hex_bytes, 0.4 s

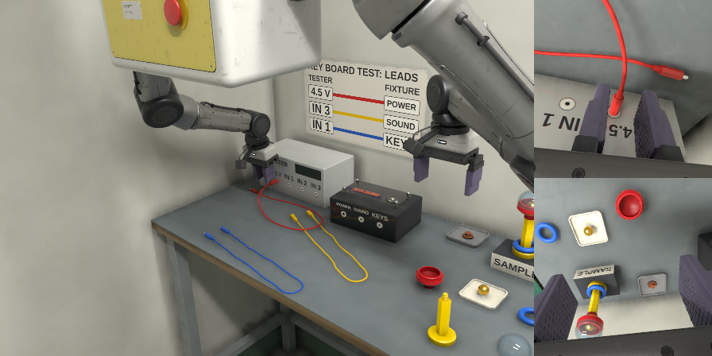R 323 405 892, 0 100 0, -69 0 72, 94. L -45 580 1397, 12 99 12, -74 0 68, 26. Camera 655, -3 39 92, 100 7 0

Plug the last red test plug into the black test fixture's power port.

80080080080080080000081D82775D7AE8464B4436
